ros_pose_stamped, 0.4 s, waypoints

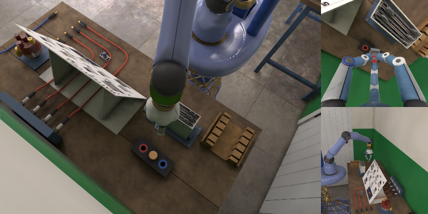R 543 92 1000, 0 0 -100, -11 99 0, 10, tips 0 -14 146, 12 7 146, -10 5 146. Base. Camera 758 193 1629, -37 -19 -91, -58 81 7
pose: {position: {x: 0.5431, y: 0.0916, z: 1.0000}, orientation: {x: 0.055, y: -0.998, z: -0.001, w: 0.001}}
gripper: {position: 0.0097}
thumb: {thumb_x: 0.0000, thumb_y: -0.0140, thumb_z: 0.1461}
index: {index_x: 0.0118, index_y: 0.0067, index_z: 0.1460}
middle: {middle_x: -0.0098, middle_y: 0.0053, middle_z: 0.1462}
base: {forward: 0.0000, left: 0.0000, turn_left: 0.000}

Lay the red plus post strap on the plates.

pose: {position: {x: 0.4977, y: 0.0750, z: 1.0077}, orientation: {x: -0.074, y: -0.997, z: 0.000, w: 0.002}}
gripper: {position: 0.0000}
thumb: {thumb_x: 0.0000, thumb_y: 0.0013, thumb_z: 0.1379}
index: {index_x: -0.0073, index_y: -0.0046, index_z: 0.1338}
middle: {middle_x: 0.0083, middle_y: -0.0056, middle_z: 0.1342}
base: {forward: 0.0000, left: 0.0002, turn_left: 0.000}
